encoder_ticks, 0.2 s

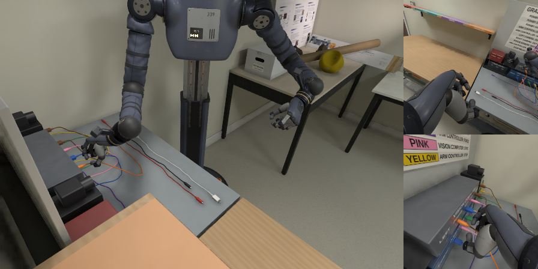R joints 11 11 -8 90 -37 -112 136, 451 -407 180, 29 -38 -88, -69 -72 8, 10, tips 18 29 106, 17 65 107, 7 43 74, -10 40 66, -21 39 60. L joints -29 43 17 119 94 -56 2, 359 253 294, -12 -75 -65, -99 16 -1, 13, tips 17 -27 107, 17 -67 108, 6 -44 74, -10 -40 66, -21 -39 60. Torso joints 882. Base. Camera 1105 -101 786, -80 10 -59, 8 99 6
2169,2174,1962,3070,1628,772,3597,10,18,29,106,17,65,107,7,43,74,-10,40,66,-21,39,60,1718,2534,2245,3399,3118,1411,2067,13,17,-27,107,17,-67,108,6,-44,74,-10,-40,66,-21,-39,60,882,0,0,2048

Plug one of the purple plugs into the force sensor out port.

2155,2174,1914,3103,1641,800,3585,11,18,29,106,17,65,107,7,43,74,-10,40,66,-21,40,59,1718,2534,2246,3401,3117,1411,2069,13,17,-27,107,17,-67,108,6,-44,75,-10,-40,67,-21,-39,60,882,0,0,2048
